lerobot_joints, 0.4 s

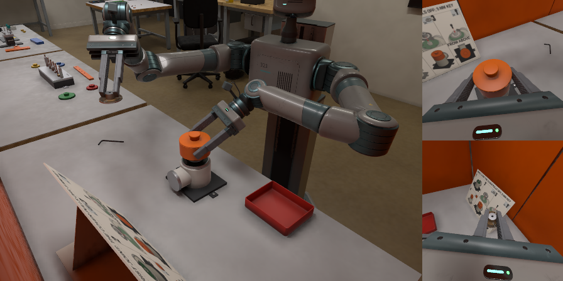R joints 89 24 -42 75 -108 79 1, 834 -101 363, 62 56 -56, 67 -74 0, 22. L joints 92 33 -86 128 -139 71 73, 642 0 146, 72 -42 -55, -50 -86 0, 97. Torso joints 602. Base. Camera 1239 557 665, -66 -54 -52, -63 78 0
{"right_j1.pos": 89.3, "right_j2.pos": 23.5, "right_j3.pos": -41.9, "right_j4.pos": 74.8, "right_j5.pos": -108.5, "right_j6.pos": 79.0, "right_j7.pos": 1.1, "right_grip.pos": 17, "left_j1.pos": 91.8, "left_j2.pos": 33.1, "left_j3.pos": -86.2, "left_j4.pos": 127.8, "left_j5.pos": -139.1, "left_j6.pos": 70.7, "left_j7.pos": 73.0, "left_grip.pos": 76, "t1.pos": 602.2, "forward.pos": 0.0, "left.pos": 0.0, "turn_left.pos": 0.0}

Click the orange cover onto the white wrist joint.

{"right_j1.pos": 89.3, "right_j2.pos": 23.6, "right_j3.pos": -41.9, "right_j4.pos": 74.8, "right_j5.pos": -108.5, "right_j6.pos": 79.0, "right_j7.pos": 1.1, "right_grip.pos": 0, "left_j1.pos": 91.3, "left_j2.pos": 33.0, "left_j3.pos": -86.4, "left_j4.pos": 127.6, "left_j5.pos": -139.8, "left_j6.pos": 70.4, "left_j7.pos": 72.9, "left_grip.pos": 66, "t1.pos": 602.2, "forward.pos": 0.0, "left.pos": 0.0, "turn_left.pos": 0.0}
